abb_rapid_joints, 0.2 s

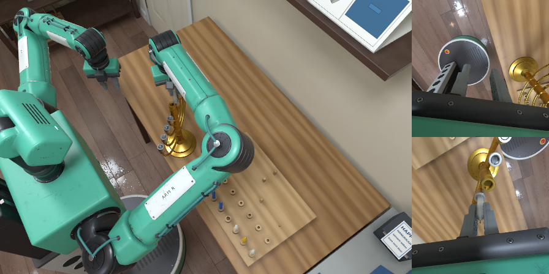R joints 119 5 -95 90 -61 88 12, 484 102 321, -1 0 -100, -95 32 0, 11. L joints 107 72 -76 141 118 -104 130, 326 290 281, 0 0 -100, 83 -56 0, 34. Torso joints 625. Base. Camera 226 -487 1146, 26 40 -88, 81 -58 -3
T_ROB_R: MoveAbsJ [118.8,5.1,-95.2,90.4,-61.2,87.7,12.2], vmax, fine, tool0;
T_ROB_R: g_MoveTo 10.8;
T_ROB_L: MoveAbsJ [106.9,72.1,-75.5,141.5,117.6,-104.2,129.7], vmax, fine, tool0;
T_ROB_L: g_MoveTo 33.6;
Set_torso [625.5];
Set_base [0.0,0.0,0.0];

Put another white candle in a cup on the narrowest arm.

T_ROB_R: MoveAbsJ [118.6,5.1,-95.3,90.7,-61.4,87.5,12.4], vmax, fine, tool0;
T_ROB_R: g_MoveTo 0.0;
Set_base [0.0,-0.2,0.0];
